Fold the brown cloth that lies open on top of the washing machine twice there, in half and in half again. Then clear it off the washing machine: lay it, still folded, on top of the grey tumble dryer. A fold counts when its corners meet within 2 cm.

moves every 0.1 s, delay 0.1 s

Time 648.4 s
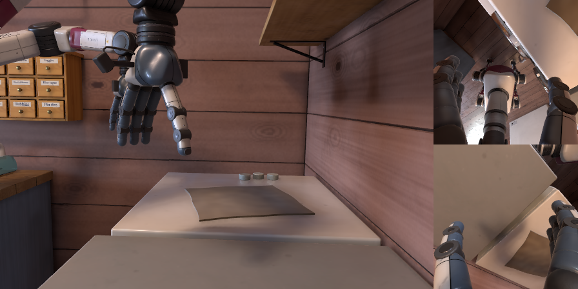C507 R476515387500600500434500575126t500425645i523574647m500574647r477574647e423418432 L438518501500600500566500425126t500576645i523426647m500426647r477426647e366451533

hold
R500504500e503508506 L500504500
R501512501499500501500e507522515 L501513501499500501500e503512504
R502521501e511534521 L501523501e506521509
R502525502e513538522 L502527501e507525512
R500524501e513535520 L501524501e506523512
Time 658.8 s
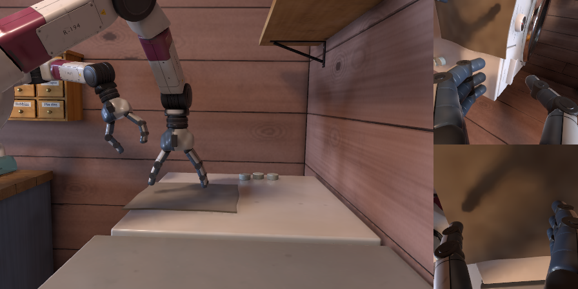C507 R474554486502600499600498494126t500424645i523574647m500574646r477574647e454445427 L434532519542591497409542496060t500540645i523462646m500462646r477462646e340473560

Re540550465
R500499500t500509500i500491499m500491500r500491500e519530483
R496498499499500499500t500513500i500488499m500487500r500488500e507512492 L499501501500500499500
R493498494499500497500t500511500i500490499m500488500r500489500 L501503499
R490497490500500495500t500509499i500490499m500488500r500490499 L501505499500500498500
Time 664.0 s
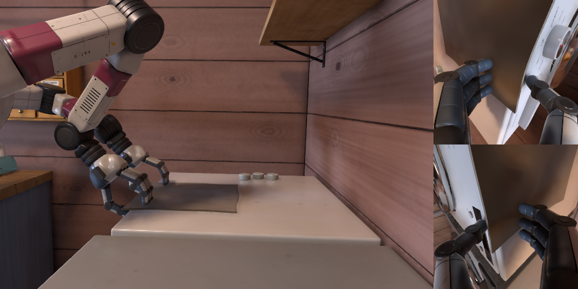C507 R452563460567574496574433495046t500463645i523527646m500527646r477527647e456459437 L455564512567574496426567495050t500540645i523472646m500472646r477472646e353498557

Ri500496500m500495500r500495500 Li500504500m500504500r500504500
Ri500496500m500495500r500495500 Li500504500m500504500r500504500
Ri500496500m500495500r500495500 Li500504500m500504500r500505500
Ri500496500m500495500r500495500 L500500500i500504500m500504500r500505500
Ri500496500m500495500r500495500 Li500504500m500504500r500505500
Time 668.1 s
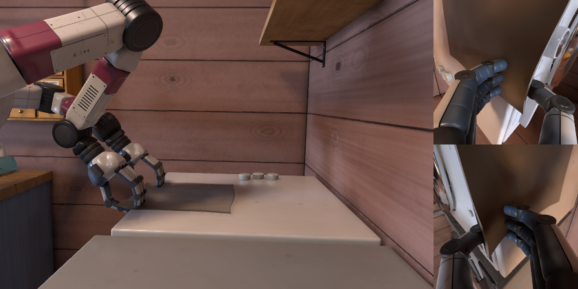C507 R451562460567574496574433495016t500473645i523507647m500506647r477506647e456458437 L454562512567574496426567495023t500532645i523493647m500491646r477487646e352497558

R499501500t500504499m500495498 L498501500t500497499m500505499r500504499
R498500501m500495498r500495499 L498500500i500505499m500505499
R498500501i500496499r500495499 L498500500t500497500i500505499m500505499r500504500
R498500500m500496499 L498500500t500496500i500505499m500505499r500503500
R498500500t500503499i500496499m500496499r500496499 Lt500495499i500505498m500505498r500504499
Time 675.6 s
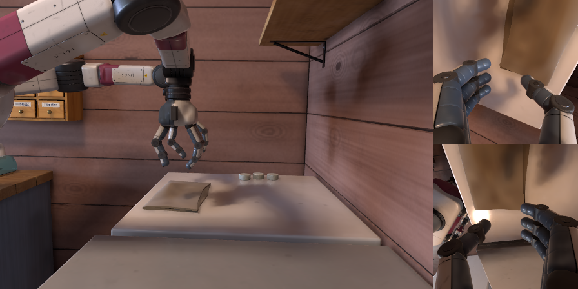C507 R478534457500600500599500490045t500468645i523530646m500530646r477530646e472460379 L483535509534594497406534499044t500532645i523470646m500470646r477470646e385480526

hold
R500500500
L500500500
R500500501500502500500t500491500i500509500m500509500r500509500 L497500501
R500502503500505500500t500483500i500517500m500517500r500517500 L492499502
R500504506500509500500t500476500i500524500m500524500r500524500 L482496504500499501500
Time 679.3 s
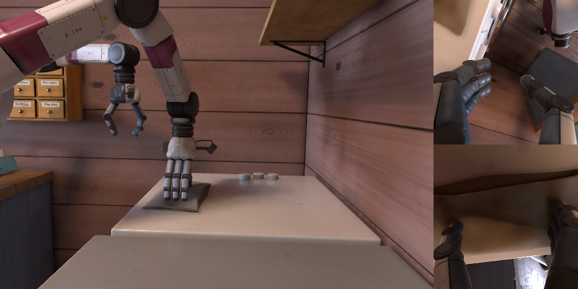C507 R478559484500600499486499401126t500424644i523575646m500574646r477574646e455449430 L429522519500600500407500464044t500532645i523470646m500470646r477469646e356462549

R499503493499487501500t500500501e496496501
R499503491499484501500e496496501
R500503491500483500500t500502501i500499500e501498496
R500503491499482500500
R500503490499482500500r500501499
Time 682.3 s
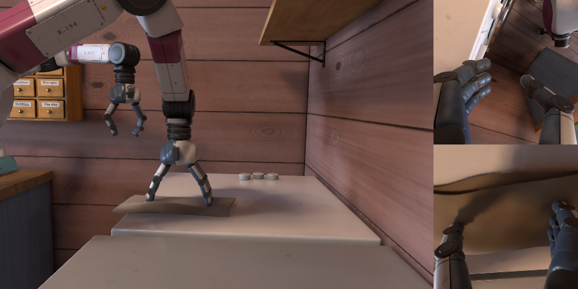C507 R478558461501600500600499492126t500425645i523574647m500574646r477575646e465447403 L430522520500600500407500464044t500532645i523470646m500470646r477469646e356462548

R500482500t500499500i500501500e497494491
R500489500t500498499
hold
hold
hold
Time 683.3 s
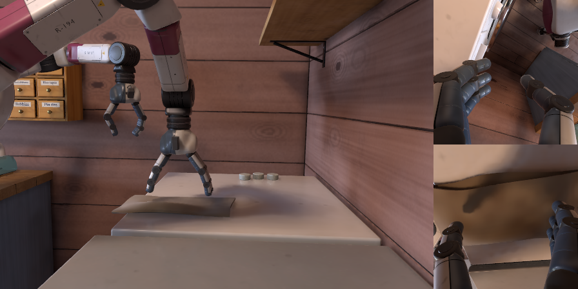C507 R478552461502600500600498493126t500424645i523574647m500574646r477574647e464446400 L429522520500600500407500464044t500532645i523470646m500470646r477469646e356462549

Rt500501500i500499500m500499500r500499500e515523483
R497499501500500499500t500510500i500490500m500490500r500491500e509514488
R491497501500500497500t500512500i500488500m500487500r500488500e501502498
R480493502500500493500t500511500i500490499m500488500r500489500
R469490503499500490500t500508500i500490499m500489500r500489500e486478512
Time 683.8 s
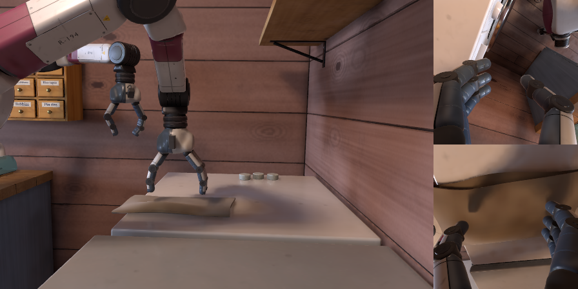C507 R476551461505600500600495493111t500434645i523563647m500562647r477563647e469452394 L430522519500600500407500464044t500532645i523470646m500470646r477469646e356462548

R462486503499500488500t500507500i500489500m500488500r500489500e482475516
R458485503499500486500t500506500i500488500m500490500r500489500e477472523
R458487503498500485500t500506499i500495500m500495500r500496500e470469533
R460492504498500484500t500507499i500496500m500497500r500496500
R466499503498500483500t500504500i500499500m500499500r500500499
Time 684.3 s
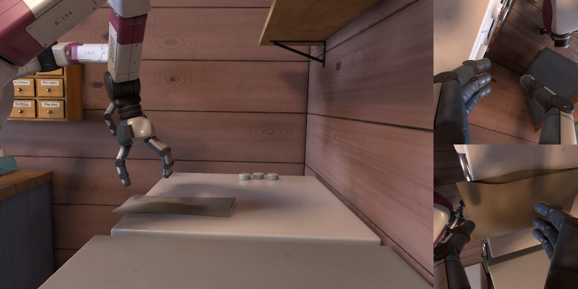C507 R456544463530595498595470493088t500444645i523550647m500549647r477550647e458438404 L430522519500600500407500464044t500532645i523470646m500470646r477469646e356462549

R471506502498500483500t500504501i500495500m500495500r500495500
R476511502499500483500t500502500i500499500m500499500r500499500
R479515502499500483500t500506500i500497500m500497500r500497500
R481516501498500483500t500514499i500493500m500494500r500493500e463511555
R482516501498500484500t500503500i500499500m500499500r500499500e470521551
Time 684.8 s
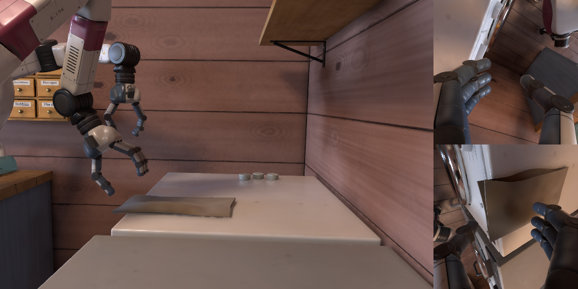C507 R443549463558581496581442495079t500450645i523547647m500546647r477547647e436432432 L430522520500600500407500464044t500532645i523470646m500470646r477469646e356462549

R483515502498498487500t500498500i500503500m500503500r500502500e511542536
R488510502499499491500r500504500e564570512
R498505500501501495500e571569495
Re539539492
hold
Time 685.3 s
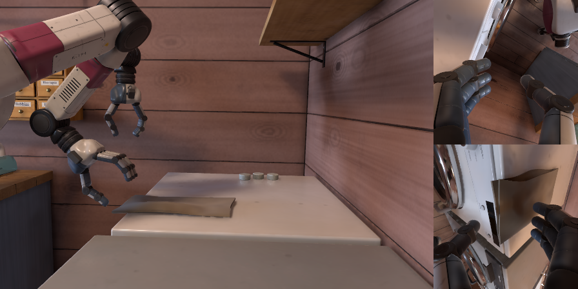C507 R438554464571570495570429496079t500451645i523548647m500547647r477547647e447456446 L430523520499600500407500464044t500532645i523470646m500470646r477469646e356462549

hold
hold
hold
hold
R500502500
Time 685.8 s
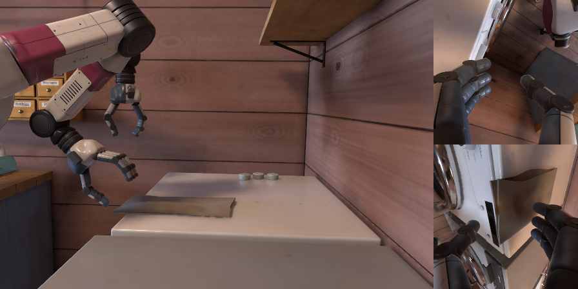C507 R438553464572569495569428496080t500450645i523548647m500547647r477547647e450459445 L430522520500600500407500464044t500532645i523470646m500470646r477469646e356462549

R502506500
R505512500e507513501
R506516501e510520501
R509519500e509520501
R511519500
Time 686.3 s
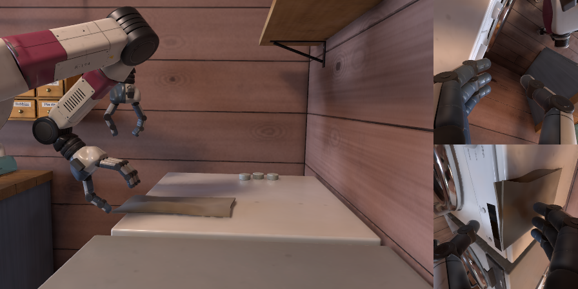C507 R440559464572569495569428496080t500450645i523548647m500547647r477548647e452464446 L430522520500600500407500464044t500532645i523470646m500470646r477469646e356462549

R513514500
R515509500
R516505499
R516502499
R515500499
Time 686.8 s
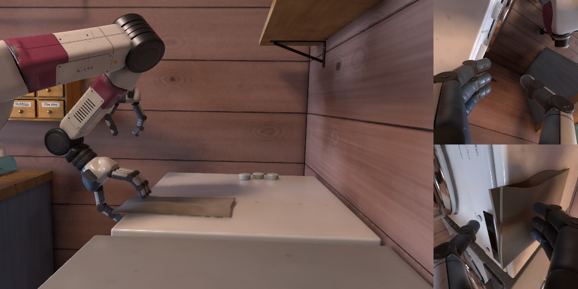C507 R446565464572569495569428496080t500450645i523548647m500547647r477548647e456468444 L430522520500600500407500464044t500532645i523470646m500470646r477469646e356462549

R513500499
R510500499
R506500499
R503500500
R501500500
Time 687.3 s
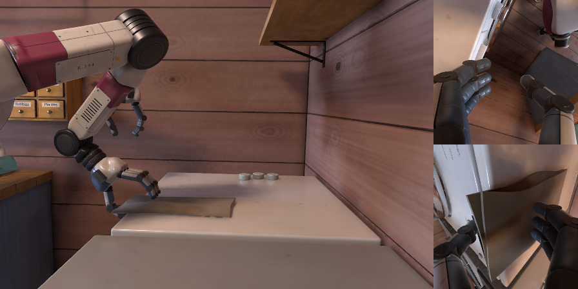C507 R452565464572569495569428495080t500450645i523548647m500547647r477548647e458467440 L430522520500600500407500464044t500532645i523470646m500470646r477469646e356462549

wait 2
Rt500506500i500495500m500495500r500495500
hold
Ri500495500m500495500r500495500
Ri500495500m500495500r500495500
Rt500497500i500495500m500495500r500495500
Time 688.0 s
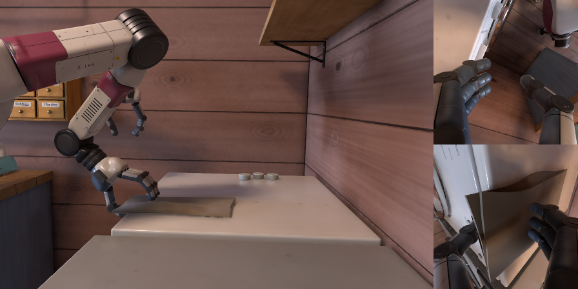C507 R453565464572569495569428496071t500455645i523544647m500543647r477543647e458466440 L430522520500600500407500464044t500532645i523470646m500470646r477469646e356462549

Ri500495500m500495500r500495500
Ri500495500m500495500r500495500
Ri500495500m500495500r500495500
Ri500495500m500495500r500495500
Ri500495500m500495500r500495500
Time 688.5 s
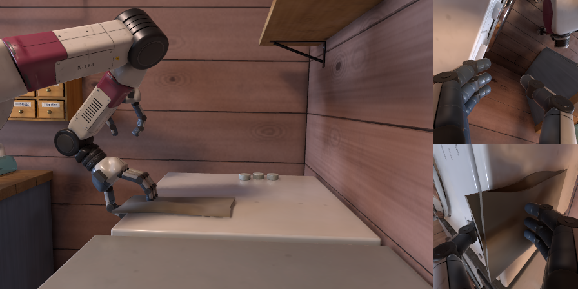C507 R453565464572569495569428496066t500452645i523537647m500536647r477536647e458466440 L430522520500600500407500464044t500532645i523470646m500470646r477469646e356462549

Ri500495500m500495500r500495500
Ri500495500m500495500r500495500
Ri500495500m500495500r500495500
Ri500495500m500495500r500495500
Ri500494500m500495500r500495500
Ri500494500m500494500r500495500
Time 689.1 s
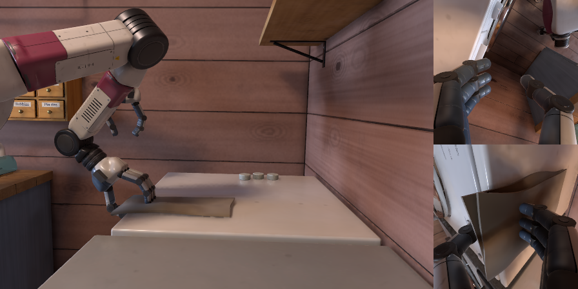C507 R453564464572569495569428496058t500452645i523528647m500527647r477527647e458466440 L430522520500600500407500464044t500532645i523470646m500470646r477469646e356462549

Ri500494500m500494500r500494500
Ri500494500m500494500r500494500
Ri500493499m500493499r500494499
Ri500493499m500493499r500493499
Ri500492499m500493499r500493499
Rm500493499
R499502500t500501499i500497499m500497499r500498499
Rt500508499i500494498m500494498r500495498
Rt500503500i500497499m500497499r500498499
Rt500505500i500498499m500498499r500499500
Rt500506500i500495499m500495499r500496499
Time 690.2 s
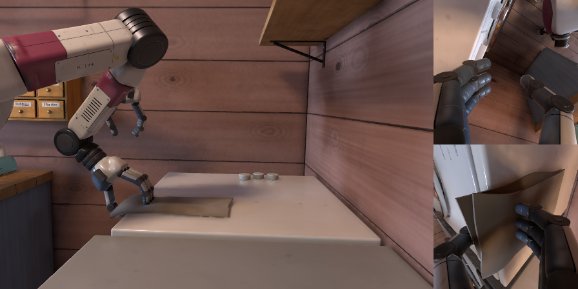C507 R453564464572569495569428495050t500455645i523523647m500523647r477523647e458466440 L429522520500600500407500464044t500532645i523470646m500470646r477469646e356462549

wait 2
Rt500505500i500494499m500494499r500495499
R500501500
R499501500
Ri500494498r500495499
R499501500t500505499m500494498
R499501500i500494498r500495499
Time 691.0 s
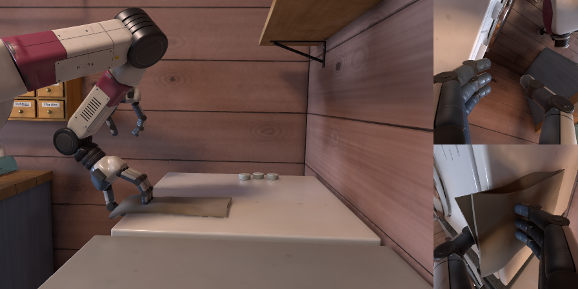C507 R452564464572569495569428495045t500459645i523521647m500521647r477522647e458466440 L429522520500600500407500464044t500532645i523470646m500470646r477469646e356462549

R499500500i500494499m500494499
R498500500
R498500500t500503500i500494499r500495499
R498499500t500503500m500495499
R498499501t500504500i500494499m500494499r500495499e503502498
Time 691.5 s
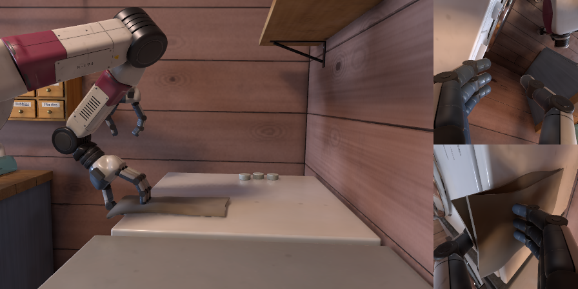C507 R451563464572569495569428496039t500462644i523519647m500519647r477519646e458466440 L430522520500600500407500464044t500532645i523470646m500470646r477469646e356462549

R497499501t500505500i500494499m500494499r500495499e502502499
R497499500t500506499i500494499m500494499r500495499
R497498500t500506499i500493499m500494499r500494499
R497498501t500507499i500493499m500493499r500494499
R497499501t500507499i500493498m500493498r500494499
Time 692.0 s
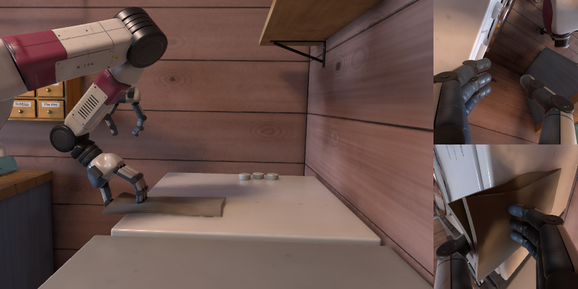C507 R450562464572569495569428496027t500469644i523513646m500513646r477514645e458466440 L429522520500600500407500464044t500532645i523470646m500470646r477469646e356462549

R497499501t500507499i500493498m500493498r500494499
R498499500t500507499i500493498m500493498r500494499
R498499500t500507499i500493499m500493499r500494499
Rt500507499i500493499m500493499r500494499
R499499501t500507498i500492498m500492498r500493498
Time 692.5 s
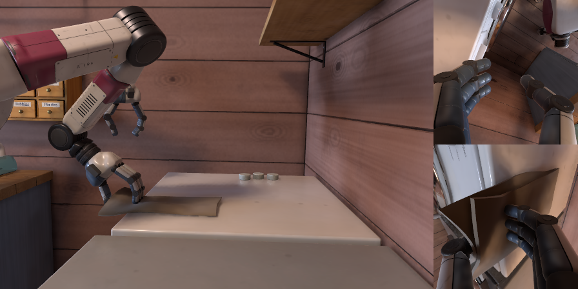C507 R449561464572569495569428496010t500478643i523506645m500506645r477506645e457465440 L430522520500600500407500464044t500532645i523470646m500470646r477469646e356462549

R499499500t500508498i500491498m500491498r500492499
R499500500t500508497i500490497m500491497r500493498
R499501500t500510497i500490497m500491497r500493498
R499501500t500511496i500489496m500491496r500492497
R499501500t500512496m500490496
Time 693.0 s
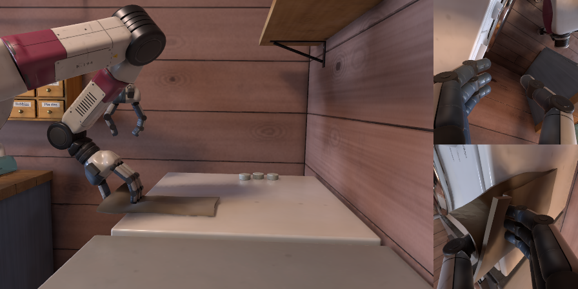C507 R448560464572569495569428495005t500480643i523503646m500503646r477502645e457464440 L429522520500600500407500464044t500532645i523470646m500470646r477469646e356462549

Rt500513496i500489496r500492497
Rt500514495i500489495m500489495r500491496
Rt500515494i500488495m500488495
Rt500516494i500487495r500490496
Rt500517493i500487494m500487494r500490495
Rt500518493i500487494r500489495
Rt500519493i500486494m500486494
hold
Rt500519492r500489495
Rr500488494
R501499500500500502500t500520491i500486493
R502495500500500504500m500486493
R503489499500500506500
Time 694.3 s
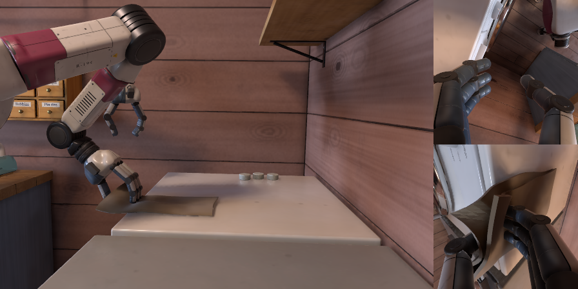C507 R448560464572570496569428495004t500480643i523501647m500502647r477500646e457464440 L429522520500600500407500464044t500532645i523470646m500470646r477469646e356462549

R505482499500500509500m500486493
R507476500501500513500
R508473500501500516500e519484446
R508473499501500518500e518489443
R508474499501501519500
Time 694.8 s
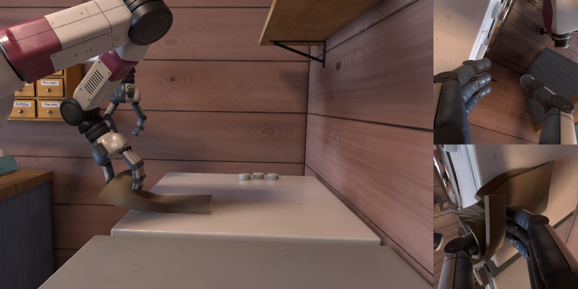C507 R451550464557582496582443495004t500480644i523498646m500501646r477499645e464456422 L429522520500600500407500464044t500532645i523470646m500470646r477469646e356462549

R508475500502501518500r500490495
R507477500502500517500
R506483500501500513500
R504489500501500509500i500490495
R502494500
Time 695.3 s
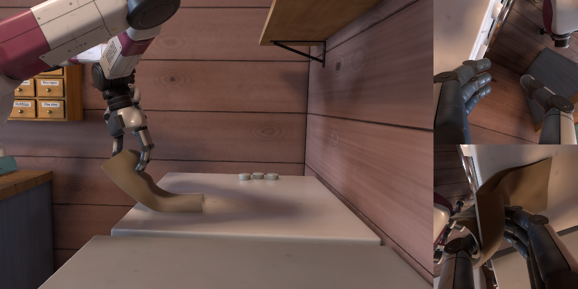C507 R454538464530595498595470494004t500479644i523498645m500501646r477498645e469454399 L430522519500600500407500464044t500532645i523470646m500470646r477469646e356462549

hold
hold
hold
hold
hold
R502501501500500503500
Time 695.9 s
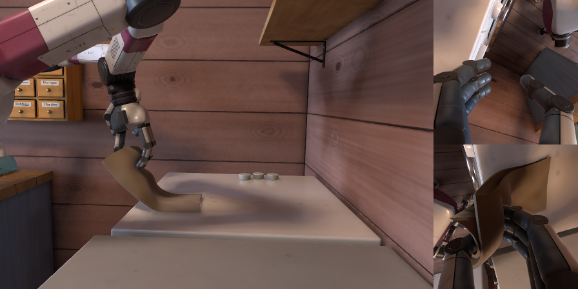C507 R454537464526596498596474493004t500479644i523497645m500501646r477498645e470454396 L430522520500600500407500464044t500532645i523470646m500470646r477469646e356462549

R506502502500499506500
R513502503500498510500
R518502504501498514500
R521503505501498517500e510523486
R522504506501498518500
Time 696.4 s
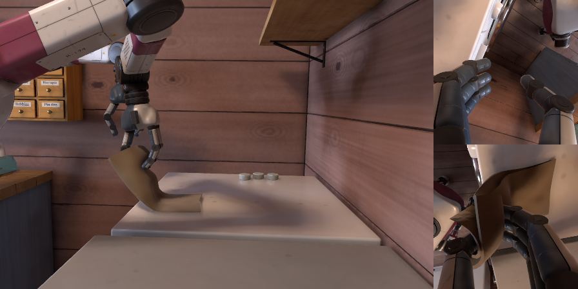C507 R458537465513599499599487495004t500478644i523497645m500500646r477498645e472458392 L429522520500600500407500464044t500532645i523470646m500470646r477469646e356462549

R522505506500498518500
R522505505501498518500
R521506505501498518500
R521507504501498518500
R519508503501498518500
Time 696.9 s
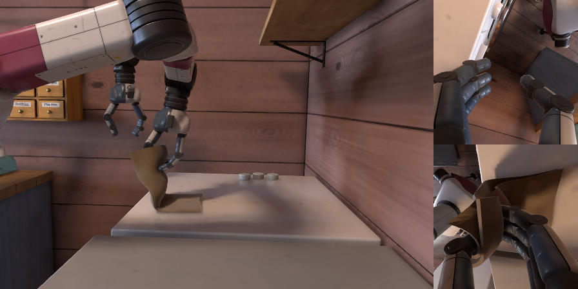C507 R469540468480598499598520499004t500478644i523496645m500499645r477497645e476469390 L430522520500600500407500464044t500532645i523470646m500470646r477469646e356462549

R517510503501499519500
R515512502500499519500
R514513501500499518500
R513514501500500518500t500523490e503528519
R513515501500500518500
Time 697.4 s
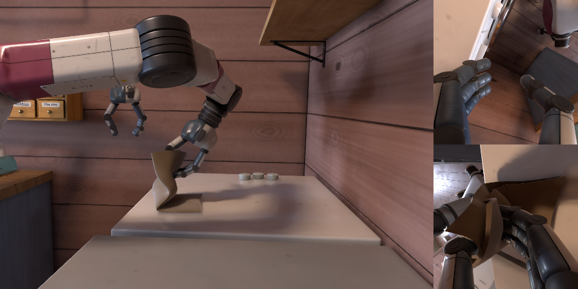C507 R477545469448585499585552502004t500478645i523495644m500499645r477496644e478481397 L430522520500600500407500464044t500532645i523470646m500470646r477469646e356462549

R512515500500500517500
R510514500500500516500
R507510500500500512500
R504507500500500507500
R502503500500500503500
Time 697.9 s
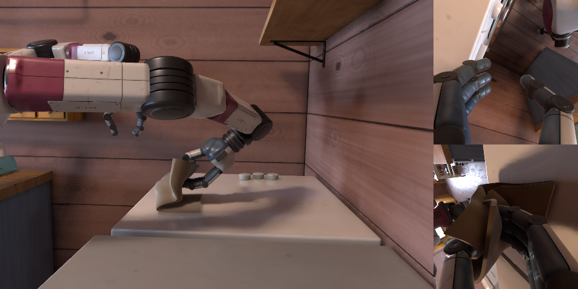C507 R482551469425567499566575502004t500477645i523495644m500498644r477496644e478495409 L430522520500600500407500464044t500532645i523470646m500470646r477469646e356462549

hold
hold
hold
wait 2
Rt500521491i500496498m500493497r500496498
Rt500512496i500510501m500506501r500510501
